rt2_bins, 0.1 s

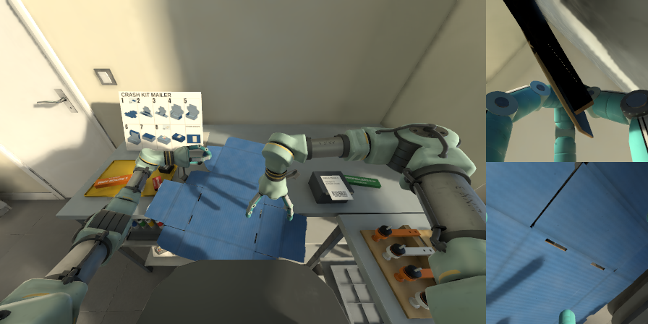R 431 -88 911, -4 3 -100, -100 6 4, 141, tips 0 -78 147, 68 39 147, -68 39 147. L 681 154 932, 38 -90 -22, 10 28 -96, 0, tips 0 10 144, 6 -4 142, -3 -4 142. Base. Head 0 42. Camera 111 1 1408, 74 0 -67, 0 -100 0

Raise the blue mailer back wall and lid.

0 135 118 125 128 130 125 0 128 128 128 128 128 128 128 128 128 128 128 128 128 128 128 226 128 128 128 128 128 128 128 128 128 128 128 128 128 128
